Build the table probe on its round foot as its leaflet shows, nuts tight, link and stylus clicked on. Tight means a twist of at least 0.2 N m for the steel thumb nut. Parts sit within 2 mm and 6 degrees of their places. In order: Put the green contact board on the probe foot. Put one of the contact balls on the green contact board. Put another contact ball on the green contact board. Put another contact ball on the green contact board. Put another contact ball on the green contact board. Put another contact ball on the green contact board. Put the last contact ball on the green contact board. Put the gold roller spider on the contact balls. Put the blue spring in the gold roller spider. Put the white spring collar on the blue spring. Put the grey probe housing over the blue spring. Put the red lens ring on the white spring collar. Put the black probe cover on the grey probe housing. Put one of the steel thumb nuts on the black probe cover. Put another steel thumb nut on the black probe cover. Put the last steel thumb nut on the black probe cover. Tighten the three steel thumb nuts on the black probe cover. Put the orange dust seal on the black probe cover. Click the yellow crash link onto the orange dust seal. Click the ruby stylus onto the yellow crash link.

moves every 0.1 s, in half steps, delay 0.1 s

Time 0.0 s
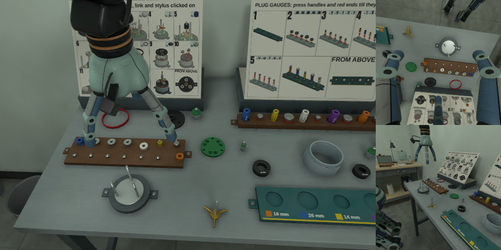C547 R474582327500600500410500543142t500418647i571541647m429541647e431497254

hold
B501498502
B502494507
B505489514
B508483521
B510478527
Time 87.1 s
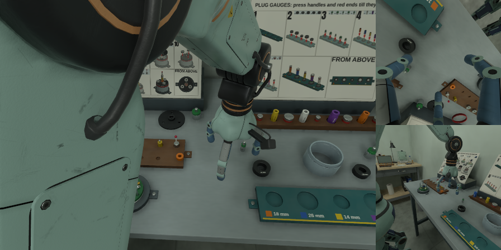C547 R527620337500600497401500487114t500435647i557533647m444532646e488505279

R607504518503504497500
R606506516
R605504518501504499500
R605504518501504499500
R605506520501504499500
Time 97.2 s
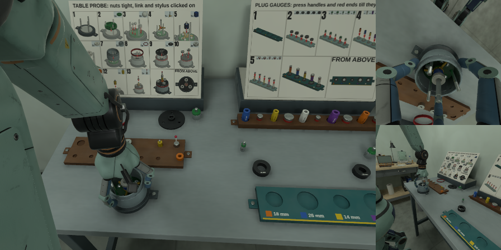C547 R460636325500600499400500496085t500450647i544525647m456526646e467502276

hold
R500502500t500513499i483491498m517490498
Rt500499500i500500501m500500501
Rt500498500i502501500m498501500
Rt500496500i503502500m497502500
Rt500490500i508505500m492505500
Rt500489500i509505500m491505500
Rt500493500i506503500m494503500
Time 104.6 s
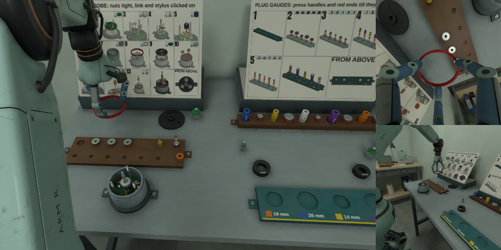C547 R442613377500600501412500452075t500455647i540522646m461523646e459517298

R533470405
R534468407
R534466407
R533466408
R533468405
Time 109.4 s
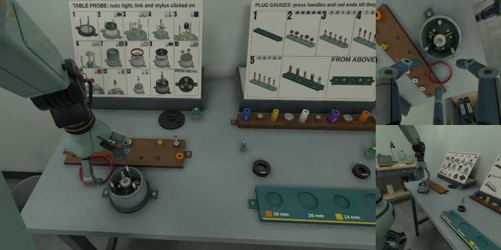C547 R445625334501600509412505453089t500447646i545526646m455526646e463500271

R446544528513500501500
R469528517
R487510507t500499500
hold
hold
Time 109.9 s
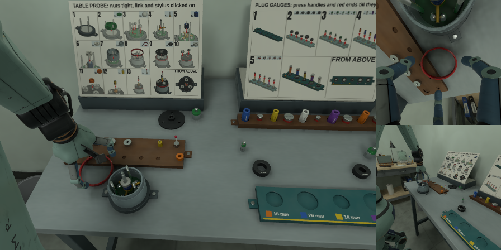C547 R433634341501599517412509453103t500441647i551530646m448530647e457505280

R500516500
R499532501
R500536503503500500500
R501532504
R501520501
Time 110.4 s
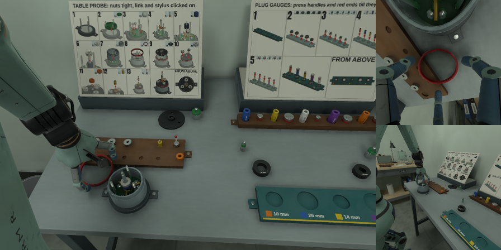C547 R433639341501598518412509453104t500440647i551530646m448530647e455507284

hold
hold
Rt500506500i495497500m504498500
hold
Ri495497500m504498500
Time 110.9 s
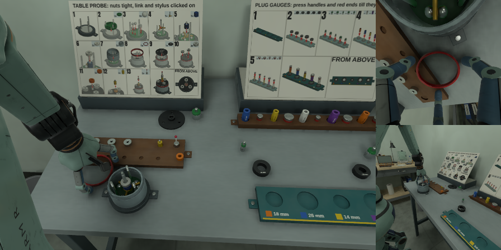C547 R433642341501598518412509453099t500443647i549529646m450529647e455509286

Ri495497500m504498500
Ri495497500m504498500
Rt500501500i495497500m504497500
Rt500502500i495497500m504497500
Rt500504500i500500501m501500500
Ri494497500m506497500
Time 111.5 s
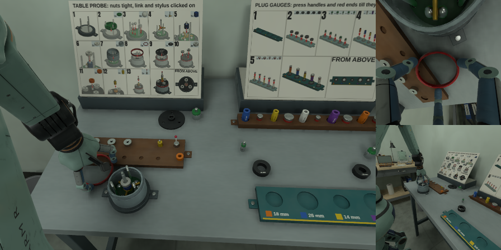C547 R433642341501598518412509453089t500446647i544525647m454526647e455509286

Rt500505500i492495500m508496500
Rt500505500i490494499m509495500
Ri491495499
hold
Rt500505499i493496499m507496499
hold
Rt500506499i492495499m508495499
Rt500507500i490495499m509495499
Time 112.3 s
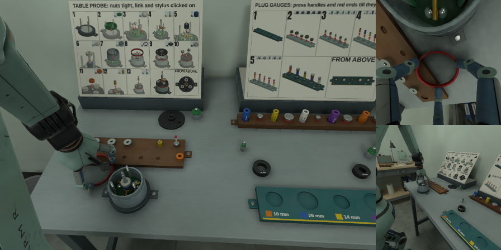C547 R433641341501598518412509453081t500449646i540523646m458524646e455508285

Rt500509500i489494499m510494499
R501504501t500508500i488494498m512494499
R501502501t500508499i487493497m514493498
Rt500508499i486492497m515492498
Rt500509498i485491496m516491497
Rt500510498i483491495m517491496
Rt500511498i482490495m518490496
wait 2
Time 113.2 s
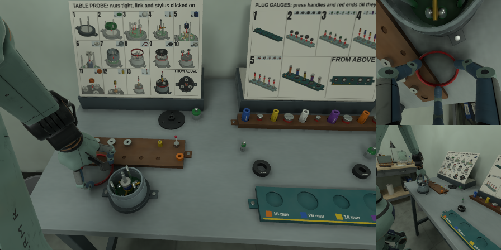C547 R433641341501598518412509453074t500454646i538521646m460523646e455508285

R501492501
R501482501
R501474501
R500476500
R499486501
hold
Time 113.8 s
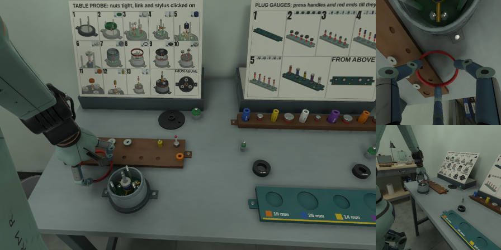C547 R434637341501598518412509453074t500454646i538521646m460522646e456506282

R500500500
hold
R500496500
R501478499
R504458496497500500500
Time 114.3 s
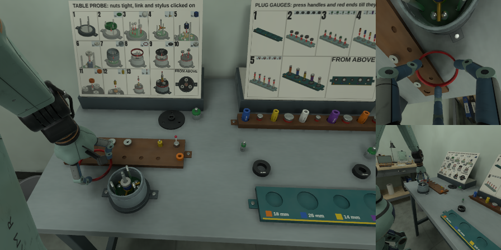C547 R434635341501598518412509453074t500454646i538521646m460522646e456506281

R517440489
R530430482494498500500
R545426472489498500500
R554428466487500501500
R560430464487500501500
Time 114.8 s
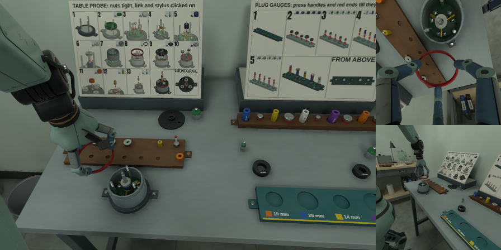C547 R441618336500599513412506452074t500454646i538521646m460522646e463499269

R561430462487500499500
R561428462487500499500
R557440464486500500500
R544494473489500500500
R528552486493500499500
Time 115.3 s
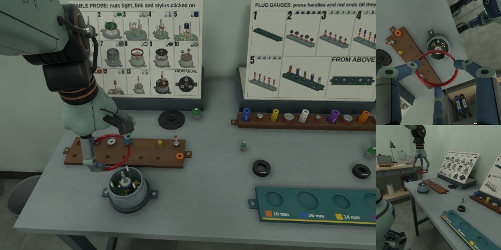C547 R457601326499600503412500452074t500454646i538521646m460522646e470494251

R516586496
R507592501
R501580501
R500560500
R500532500
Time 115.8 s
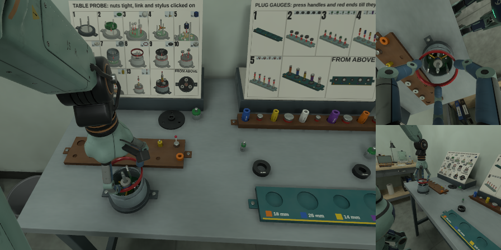C547 R460622325500600500412500452074t500454646i538521646m460523646e468497263

R500510500
hold
hold
R500502497
R500504494
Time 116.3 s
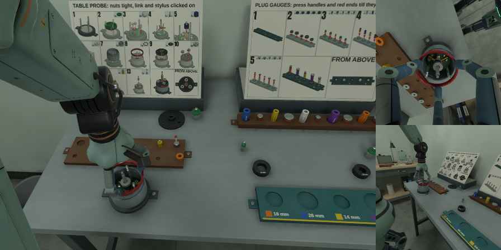C547 R460625325500600500412500452074t500454646i538521646m460523646e468498266

R500506494
R499508496
R500508497
R500510500
R500510500
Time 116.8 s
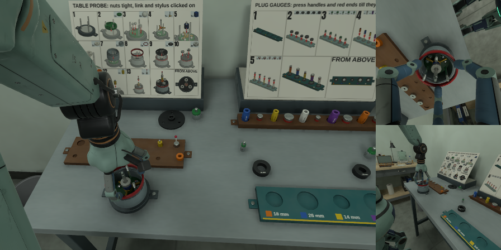C547 R460626324500600500412500452074t500454646i538521646m460523646e468498267

R500512500i482491495m517489496
R500514497
R500510497
R499506499
hold
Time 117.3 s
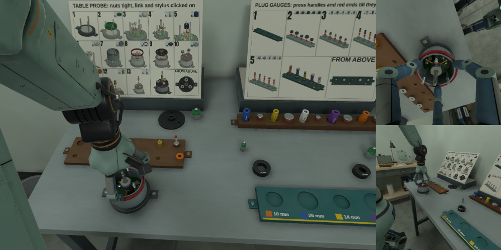C547 R460629324500600500412500452074t500453646i537521646m459522646e468499269

Ri484491496
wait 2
Rt500506500i492496499m509495499
Rt500501500i499500500m500500501
Rt500498500i502501501m498501500
Rt500495500i504502501m496502500
Rt500489500i511507501m491506500
R500502500t500489500i512507500m490508500
Rt500490500i508505500m492507500
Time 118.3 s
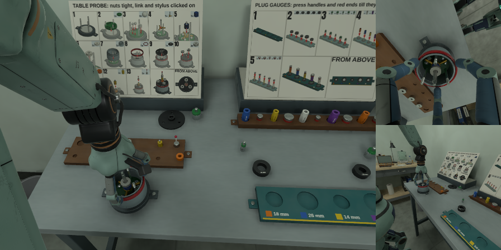C547 R459629324500600500412500452088t500446647i544524647m454524647e468499269

Rt500497500i503502500m498503500
R500488500t500502500m501500500
R501466501t500504500m502499500
R508452520
R518454552
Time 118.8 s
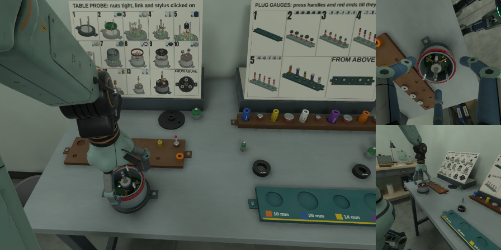C547 R460625324500600500412500452097t500443647i549528647m451528647e468498267

R526472581t500511500i490495500m510494500
R532494598m511494500
R535508603i490495499m510494499
R538512603t500509495i490494492m510494492
R538512603t500511490i490494488m510494488
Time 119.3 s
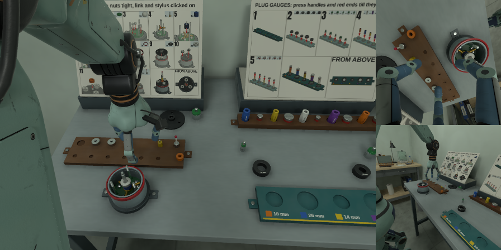C547 R468620348500600499412499452074t500454647i539523646m461522646e469503278

R536512602t500511489i490494488m511494488
R536512605t500512490i490495492m510495492
R536512605i496498497m504498497
R536512605501502499500i497498499m502499499
R535514603t500503500i498498500m502499500
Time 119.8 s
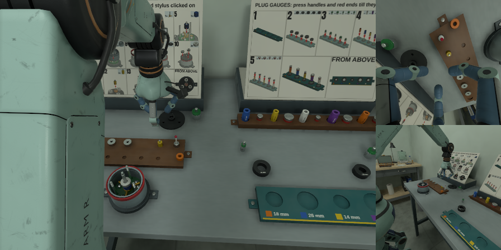C547 R478623377500600499412499452042t500471633i525515633m475514633e473517299

R532530589t500497505i496497498m504498499
R525556568t500493504i498499499m502499500
R514570540t500502498
R506566514t500504496
R501546501
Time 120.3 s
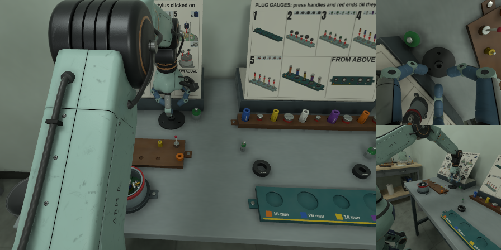C547 R485636395500600499412499452039t500470634i523513632m477513633e477538316

R499522499
hold
hold
hold
R499514499
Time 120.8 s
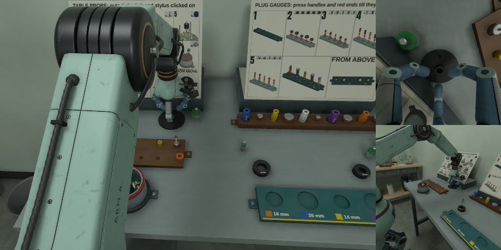C547 R484640395500600500412500452037t500473632i523513632m477513633e477540317

R499528496
R497532497
R497528497
R499518499
hold
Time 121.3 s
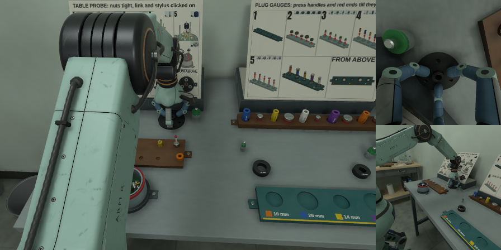C547 R484647394500600500412500452037t500473632i523513632m477513633e477542318

hold
Rm499500500
R499502501t500505500i496498500m504497500
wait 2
Rt500503500i496498500m504498500
Rt500503500i496498500m504498500
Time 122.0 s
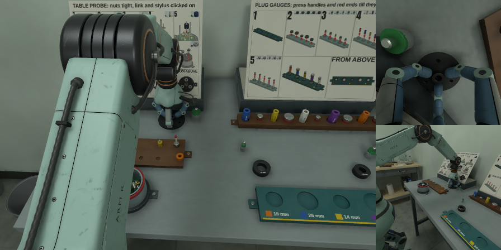C547 R484647394500600500412500452028t500478632i519511632m481511632e477543319

hold
Rt500503500i496498500m504498500
Rt500499500i501500500m504498500
Rt500504497i493496495m507496495
Rt500510493i485491489m514492489
Rt500514491i482490486m516491486
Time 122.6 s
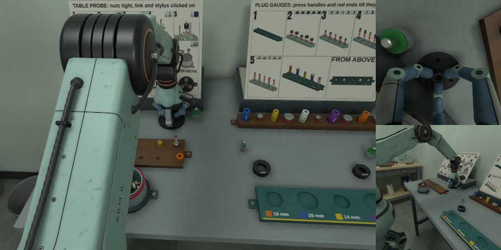C547 R484647394500600500412500452021t500480632i516509632m486508632e477543319

R500494500t500510494i486492490m512493491
R500474500
R497448500t500510494i486491490m513493491
R497420500m513492490
R496404496t500512493i485490488m514492489
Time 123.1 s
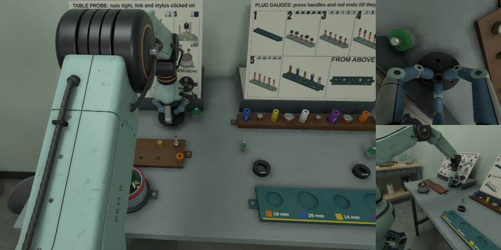C547 R484642394500600500412500452019t500481631i515509631m486508631e476540317

R486414469t500513492i483489486m516491487
R476438436t500514490i481488484m518490485
R469462412500502500500
R467480401t500514491
R465486397499502501500m517490486
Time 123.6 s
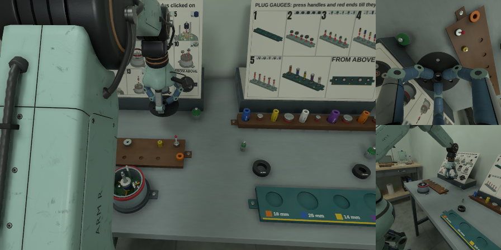C547 R479623383500600501412501453019t500481631i515509631m487508631e474522304

R464486398
R464488395497502500500
R465490397
R465490397499502501500
R465488397
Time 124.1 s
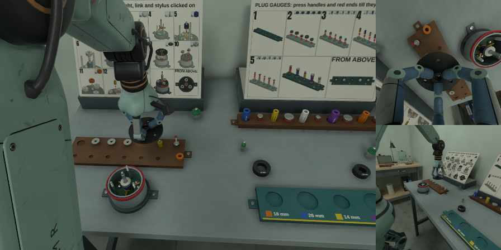C547 R469620354500600501411500454019t500481631i515509631m486508631e470506283

R465488399497502500500
R467490404
R474500425
R483510452i482487484
R493510479
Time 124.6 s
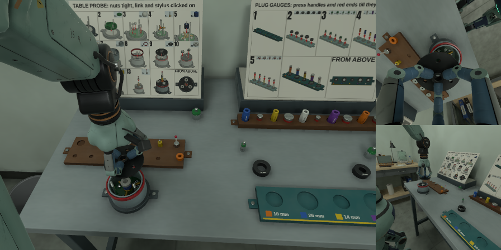C547 R461618328500600500410500456019t500481632i515509631m486508631e468497264

R497504494
hold
R500500500
hold
R500510500497498497500
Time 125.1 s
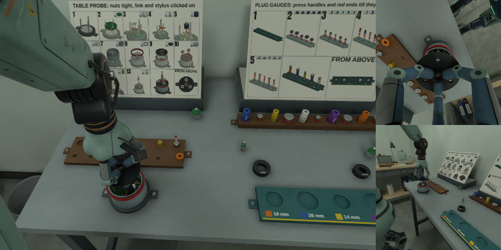C547 R460619326500600500410500456019t500481632i515509631m486508631e468497263

R499520499496496496500
R499526499497496497500
R500524497499498499500
R501514499
R500504500
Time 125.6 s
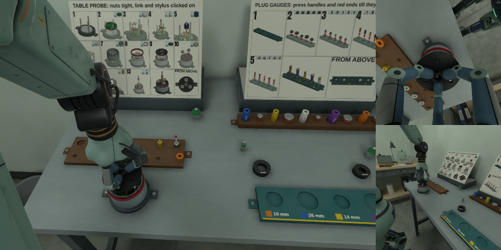C547 R460624325502600497411501453019t500481632i515509631m486508631e467498267

hold
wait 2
R500504500
R499508501
R499508501t500515490i482486484
R500508500
